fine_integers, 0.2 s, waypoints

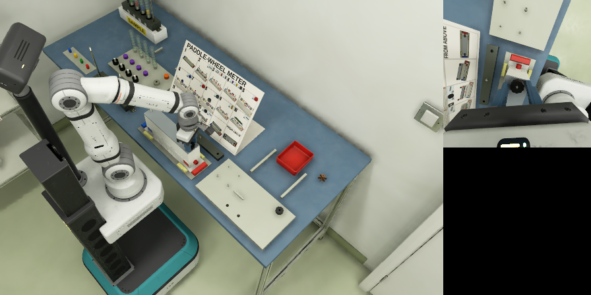R 304 -128 121, 0 0 -100, -94 -35 0, 37. Base. Camera -207 -819 1356, 39 40 -83, 72 -69 0
30404,-12798,12115,25850,-17852,-14,3680,0,0,0

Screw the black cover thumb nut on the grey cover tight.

30395,-12791,12100,29238,-11446,121,3679,6,12,-3
